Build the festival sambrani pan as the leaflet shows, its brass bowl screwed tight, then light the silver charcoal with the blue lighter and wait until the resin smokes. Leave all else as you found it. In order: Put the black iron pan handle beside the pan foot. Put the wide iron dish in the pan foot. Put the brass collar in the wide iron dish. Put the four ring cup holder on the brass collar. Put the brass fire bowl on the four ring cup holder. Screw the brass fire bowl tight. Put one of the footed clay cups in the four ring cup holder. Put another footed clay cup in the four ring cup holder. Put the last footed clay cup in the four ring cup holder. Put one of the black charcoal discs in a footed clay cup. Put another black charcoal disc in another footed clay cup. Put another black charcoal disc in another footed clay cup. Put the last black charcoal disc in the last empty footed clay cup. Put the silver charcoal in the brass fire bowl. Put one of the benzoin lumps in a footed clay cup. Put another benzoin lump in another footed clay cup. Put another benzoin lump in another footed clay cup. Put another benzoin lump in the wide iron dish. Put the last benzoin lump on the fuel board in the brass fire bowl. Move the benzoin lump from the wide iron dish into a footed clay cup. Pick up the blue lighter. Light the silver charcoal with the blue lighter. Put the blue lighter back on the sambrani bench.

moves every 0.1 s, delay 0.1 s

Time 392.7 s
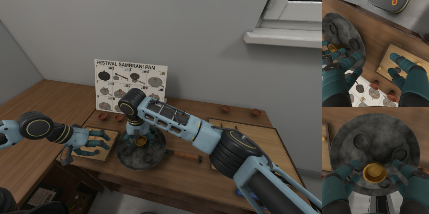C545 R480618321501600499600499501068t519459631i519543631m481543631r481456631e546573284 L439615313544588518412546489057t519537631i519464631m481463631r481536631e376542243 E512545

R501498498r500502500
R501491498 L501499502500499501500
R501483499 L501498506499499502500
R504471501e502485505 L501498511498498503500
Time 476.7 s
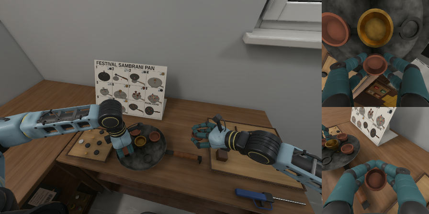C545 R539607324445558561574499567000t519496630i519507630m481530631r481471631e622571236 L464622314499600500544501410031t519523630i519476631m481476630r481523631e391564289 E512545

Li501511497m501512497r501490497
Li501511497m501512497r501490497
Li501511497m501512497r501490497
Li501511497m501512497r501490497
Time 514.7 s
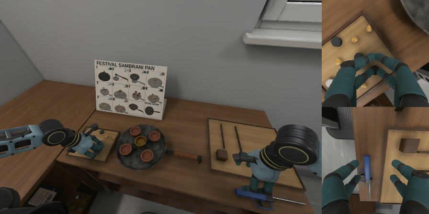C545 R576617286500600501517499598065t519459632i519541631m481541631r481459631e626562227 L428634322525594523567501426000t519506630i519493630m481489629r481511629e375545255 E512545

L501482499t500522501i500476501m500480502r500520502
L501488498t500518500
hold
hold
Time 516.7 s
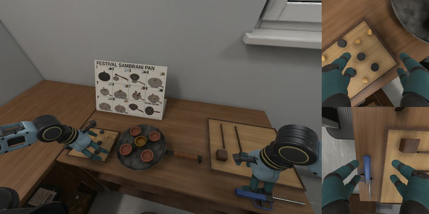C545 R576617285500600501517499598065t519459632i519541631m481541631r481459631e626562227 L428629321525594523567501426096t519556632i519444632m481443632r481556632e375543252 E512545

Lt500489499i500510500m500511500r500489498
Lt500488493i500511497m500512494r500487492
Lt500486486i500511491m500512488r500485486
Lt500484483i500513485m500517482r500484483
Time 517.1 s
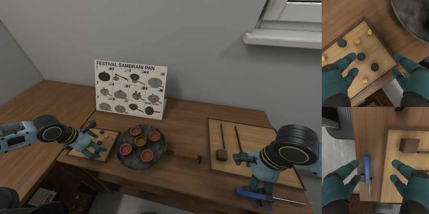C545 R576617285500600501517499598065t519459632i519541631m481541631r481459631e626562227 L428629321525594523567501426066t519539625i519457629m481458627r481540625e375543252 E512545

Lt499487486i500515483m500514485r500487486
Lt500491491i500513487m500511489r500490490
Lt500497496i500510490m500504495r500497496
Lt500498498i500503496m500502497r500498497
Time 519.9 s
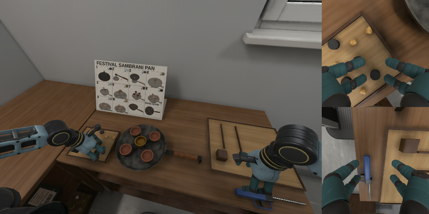C545 R576617285500600501517499598065t519459632i519541631m481541631r481459631e626562227 L429638323525594523567501426033t519524609i519476609m481476609r481524609e375547257 E512545

L500506499501500501500
hold
hold
L500500499500500500500
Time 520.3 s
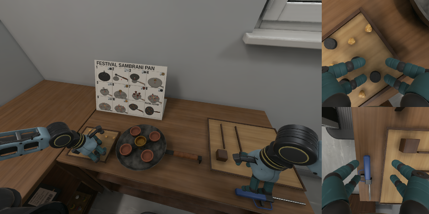C545 R576617285500600501517499598065t519459632i519541631m481541631r481459631e626562227 L429640323524594524567502426033t519524609i519476609m481476609r481524609e376548259 E512545

hold
hold
hold
hold
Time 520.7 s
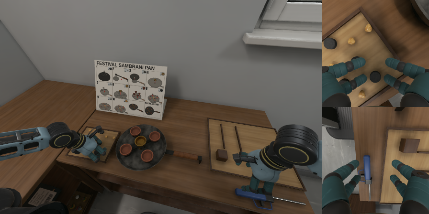C545 R576617285500600501517499598065t519459632i519541631m481541631r481459631e626562227 L429640323524594524567501426033t519524609i519476609m481476609r481524609e376548259 E512545

hold
L501500500
hold
L500501499
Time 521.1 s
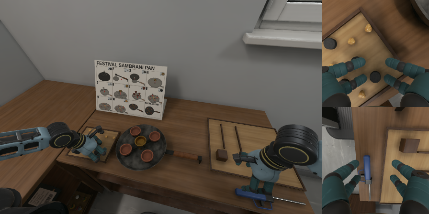C545 R576617285500600501517499598065t519459632i519541631m481541631r481459631e626562227 L429640323524594524567501426033t519524609i519476609m481476609r481524609e376548259 E512545

L500501499
L500501499
L500501499
hold
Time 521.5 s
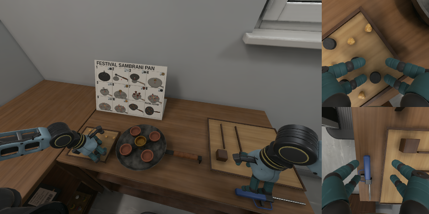C545 R576617285500600501517499598065t519459632i519541631m481541631r481459631e626562227 L429640323524594524567501426033t519524609i519476609m481476609r481524609e376548259 E512545

hold
Lt500495500i500505500m500505500r500495500
hold
Lt500495500i500505500m500505500r500495500
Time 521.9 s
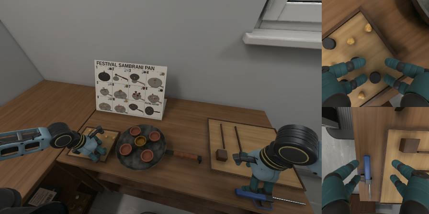C545 R572620286500600501516499599065t519459632i519541631m481541631r481459631e623565228 L425644321524594524568501427028t519522609i519477609m481478609r481522609e372551257 E512545

Lt500495500i500505500m500505500r500495500
Lt500495500i500505500m500505500r500495500
Lt500495500i500505500m500505500r500495500
Lt500495500i500505500m500499500r500501500
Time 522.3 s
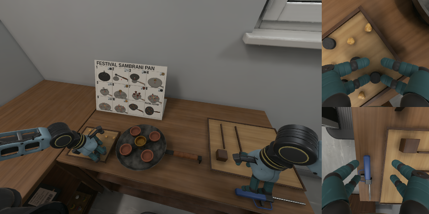C545 R576617285500600501517499598065t519459632i519541631m481541631r481459631e626562227 L429641323524594524567501426015t519515609i519484609m481483609r481517609e376548259 E512545

Lt500495500i500505500m500499500
Lt500495500i500505500
Lt500495500i500505500
Lt500495500i500505500
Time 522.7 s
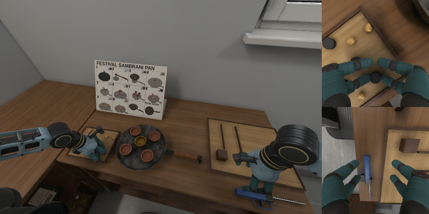C545 R576617285500600501517499598065t519459632i519541631m481541631r481459631e626562227 L429641323524594524567501426003t519509609i519490609m481482609r481518609e376548259 E512545

Lt500495500i500505500
Li500505500
Lt500499498i500501498m500502499r500498499
Lt500499497i500503497m500504498r500496498
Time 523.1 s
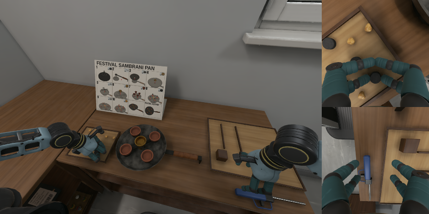C545 R576617285500600501517499598065t519459632i519541631m481541631r481459631e626562227 L429641323524594524567501426000t519506610i519493610m481482609r481518609e376548259 E512545

L500501499
Lt500497498i500504497m500505498r500495498
Li500503498
hold
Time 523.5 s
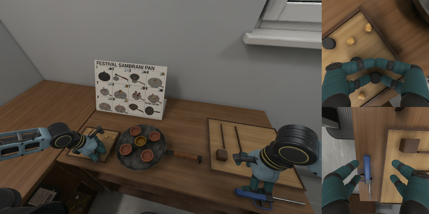C545 R576617285500600501517499598065t519459632i519541631m481541631r481459631e626562227 L429641323524594524567501426000t519505608i519493608m481484608r481517608e376548259 E512545

Lt500498499
hold
hold
L500498499
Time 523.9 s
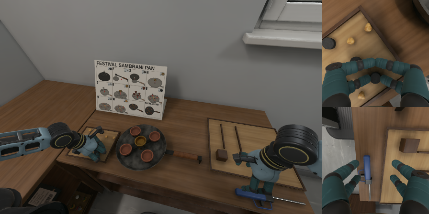C545 R572620286500600501516499599065t519459632i519541631m481541631r481459631e623565228 L425644321524594524568501427000t519505608i519493608m481484608r481517608e372551257 E512545

L500496499
L500493500
L501491500
L501489499
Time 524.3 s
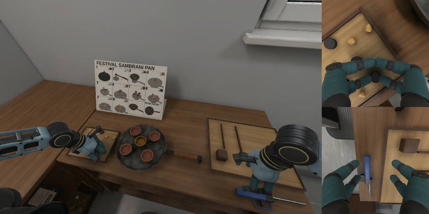C545 R576617285500600501517499598065t519459632i519541631m481541631r481459631e626562227 L429639323524594524567501426000t519505608i519493608m481486607r481514607e376548259 E512545

L500489499i500504498
L500489499
L500489499
L500490500
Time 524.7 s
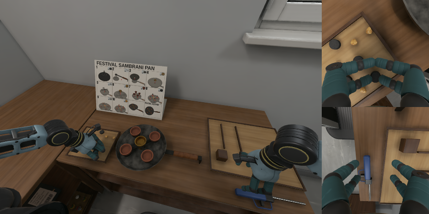C545 R576617285500600501517499598065t519459632i519541631m481541631r481459631e626562227 L429636323524594524567501426000t519505608i519493608m481486607r481514607e375546257 E512545

L500491500
hold
hold
hold
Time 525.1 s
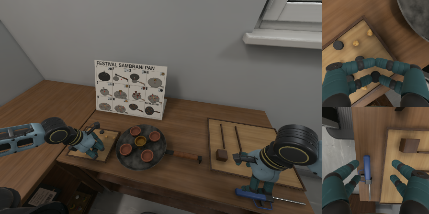C545 R576617285500600501517499598065t519459632i519541631m481541631r481459631e626562227 L429634323524594524567501426000t519505608i519493608m481486607r481514607e375545256 E512545

hold
hold
hold
hold
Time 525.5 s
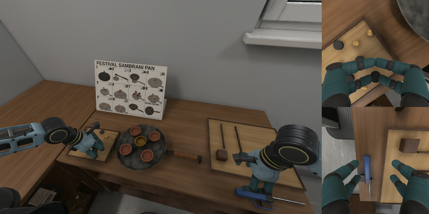C545 R576617285500600501517499598065t519459632i519541631m481541631r481459631e626562227 L429634323524594524567501426000t519505608i519493608m481486607r481514607e375545256 E512545

hold
hold
L501496499
L502493499
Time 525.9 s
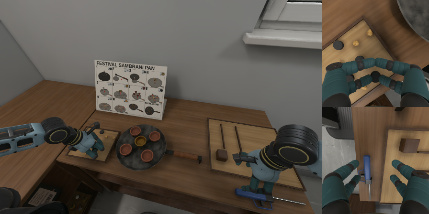C545 R576617285500600501517499598065t519459632i519541631m481541631r481459631e626562227 L429634323524594524567501426000t519505608i519493608m481486607r481514607e375545256 E512545

L503487499
L504482499
L505476499
L506473499
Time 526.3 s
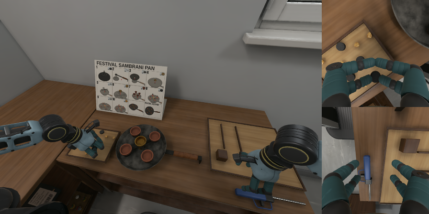C545 R576617285500600501517499598065t519459632i519541631m481541631r481459631e626562227 L430629323524594524567502426000t519505608i519493608m481486607r481514607e375544255 E512545

L510470500t500497499
L514470501
L520473503500501500500
L525478504
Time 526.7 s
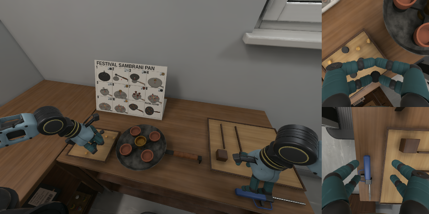C545 R576617285500600501517499598065t519459632i519541631m481541631r481459631e626562227 L434620323524594524567502426000t519505609i519493609m481487607r481514607e375543253 E512545

L530484505500502500500t500497498r500498500
L533489506500502499500m500502500
L534493506500502499500
L535494506500502499500m500502499r500498499
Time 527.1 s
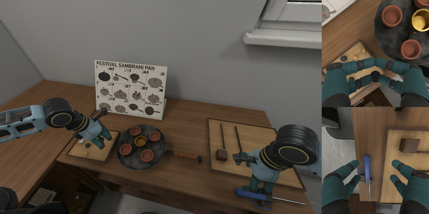C545 R576617286500600501517499598065t519459632i519541631m481541631r481459631e626562227 L443615325525594523566501425000t519505609i519493609m481487608r481514608e376546259 E512545

L535495505501502500500
L535495505501502500500
L535496505501502500500m500502499
L535496505500502500500
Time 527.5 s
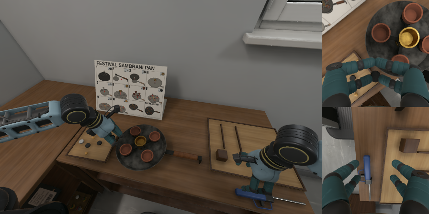C545 R576617285500600501517499598065t519459632i519541631m481541631r481459631e626562227 L455613327525594523564502423000t519505609i519493609m481487608r481514608e378552269 E512545

L535497505
L535498504500502499500
L535499504e520514531
L535500504501502500500e522513531
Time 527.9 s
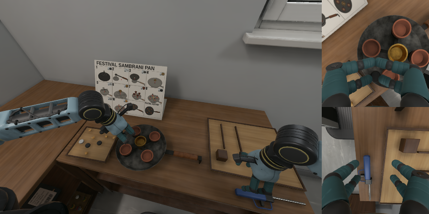C545 R576617285500600501517499598065t519459632i519541631m481541631r481459631e626562227 L466613329526594522563501422000t519505609i519493609m481487608r481514608e383558280 E512545

L536501504501502500500e524512531
L536501504501502500500
L536501503500502500500
L535500504500502500500
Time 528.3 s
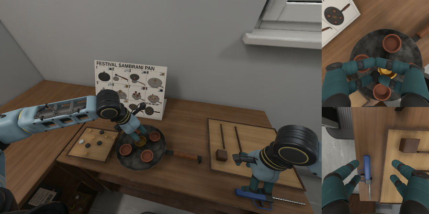C545 R572620286500600501516499599065t519459632i519541631m481541631r481459631e623565228 L475617330526594522562502421000t519505609i519493609m481487608r481514608e389567290 E512545

L535500504500502499500
L535500504501502499500
L534501504501502499500
L531503504501502500500
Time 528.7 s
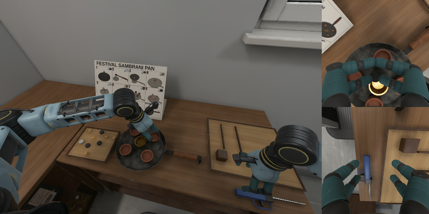C545 R572620286500600501516499599065t519459632i519541631m481541631r481459631e623565228 L487617331526594521560501420000t519505609i519493609m481487608r481514608e399571298 E512545

L524508503
L517513501
L509515500
L503514499
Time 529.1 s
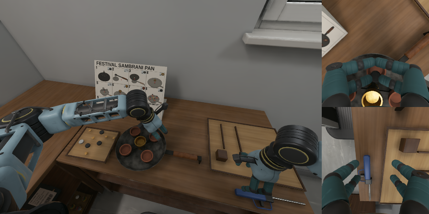C545 R572620286500600501516499599065t519459632i519541631m481541631r481459631e622565228 L493620332526594521559502419000t519505609i519493609m481487608r481514608e404573301 E512545

L501511499
L500508499
hold
hold
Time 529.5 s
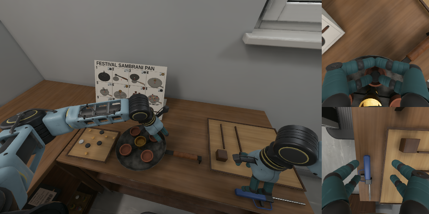C545 R572620286500600501516499599065t519459632i519541631m481541631r481459631e622565228 L494624332526594521559502419000t519505609i519493609m481487608r481514608e405575301 E512545

hold
hold
hold
hold
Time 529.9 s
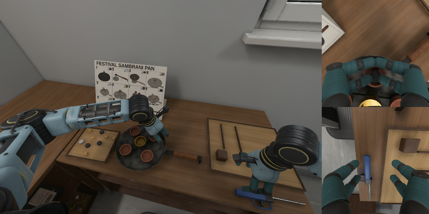C545 R572620286500600501516499599065t519459632i519541631m481541631r481459631e622565228 L494624332527594522559502419000t519505609i519493609m481487608r481514608e405575301 E512545

L499500500
hold
hold
L499500499
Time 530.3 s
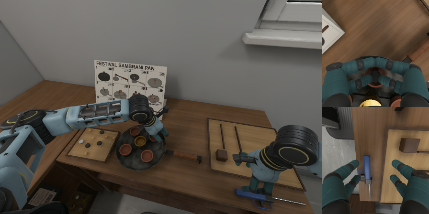C545 R572620286500600501516499599065t519459632i519541631m481541631r481459631e622565228 L494624332527594522559502419000t519505609i519493609m481487608r481514608e405575301 E512545

hold
hold
L499500499
L499501498
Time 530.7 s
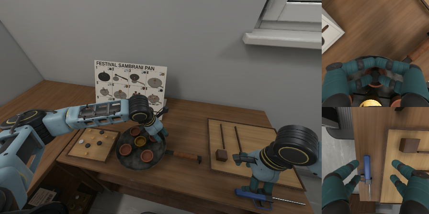C545 R572620286500600501516499599065t519459632i519541631m481541631r481459631e622565228 L494624332527594522559502419000t519505609i519493609m481487608r481514608e405575301 E512545

L499503498
L499504498
hold
L500502499
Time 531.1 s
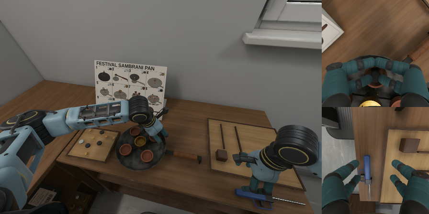C545 R572620286500600501516499599065t519459632i519541631m481541631r481459631e622565228 L494625332527594522559502419000t519505609i519493609m481487608r481514608e405575301 E512545

hold
hold
L499500499
hold
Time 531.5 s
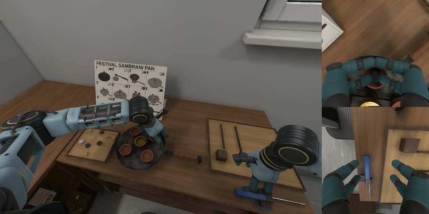C545 R572620286500600501516499599065t519459632i519541631m481541631r481459631e622565228 L494626332527594522559502419000t519505609i519493609m481487608r481514608e405576301 E512545

hold
hold
Lt500498498i500503498
Lt500505499i500497499m500499500r500501500
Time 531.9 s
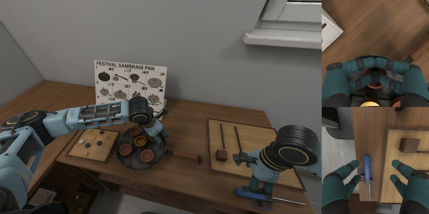C545 R572620286500600501516499599065t519459632i519541631m481541631r481459631e622565228 L494626332527594522559502419000t519505609i519493609m481487608r481514608e405576301 E512545

Lt500511500i500491500m500496501r500504501
Lt500512500i500489500m500495501r500505501
Lt500509501r500504501
hold
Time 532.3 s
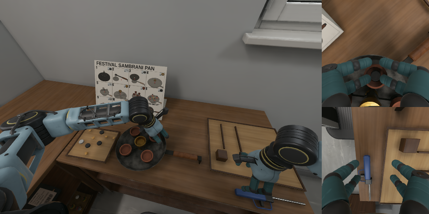C545 R572620286500600501516499599065t519459632i519541631m481541631r481459631e622565228 L494626332527594522559502419015t519516609i519485609m481483608r481517609e405576301 E512545

hold
hold
hold
hold
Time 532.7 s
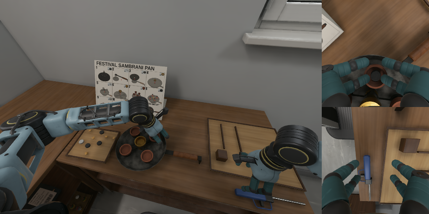C545 R572620286500600501516499599065t519459632i519541631m481541631r481459631e622565228 L494626332527594522559502419020t519518609i519482609m481482609r481518609e405576301 E512545

L500495499
L500488499
L494480499499501501500e497489503
L484475499497501503500e492484501
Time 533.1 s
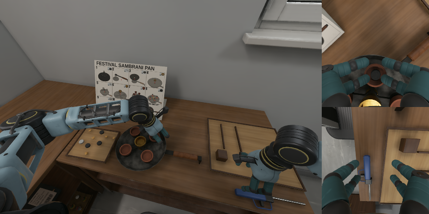C545 R572620286500600501516499599065t519459632i519541631m481541631r481459631e622565228 L494624332527594521559502419020t519518609i519482609m481482609r481518609e405575301 E512545

L470476499495501506500
L457482500493502509500
L448489499492502512500
L443493499491502513500
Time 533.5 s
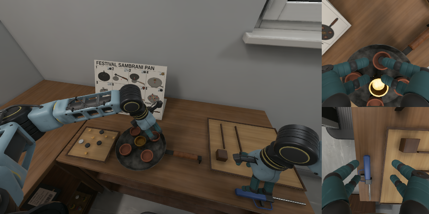C545 R576616285500600501517499598065t519459632i519541631m481541631r481459631e626562227 L486613332519597515556502417021t519518609i519482609m481482609r481518609e403565300 E512545

L441496499491502514500
L440496499490502514500
L440499498490503514500
L441503496491503514500
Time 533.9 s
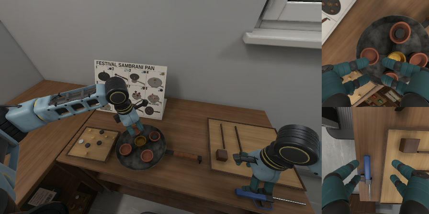C545 R576616285500600501517499598065t519459632i519541631m481541631r481459631e626562227 L469612332506600506554501416021t519518609i519482609m481482609r481518609e397562297 E512545

L442508495491502514500
L442512494492502514500
L443515494492502514500
L443516494492502514500
